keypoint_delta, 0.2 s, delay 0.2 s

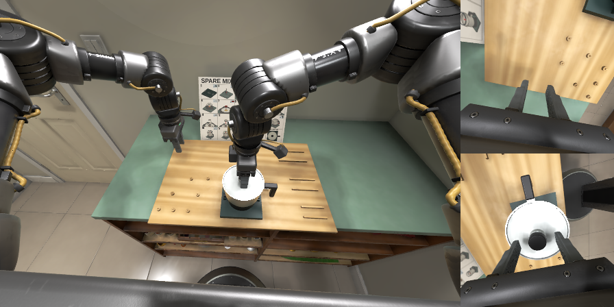R 42 435 288, 0 100 0, -5 0 -100, 65. L -196 476 449, 0 100 0, -4 0 -100, 34. Base. Camera 620, 0 76 65, 100 0 0

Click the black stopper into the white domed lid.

R531435506500500526498499473 L500500500 B500500500
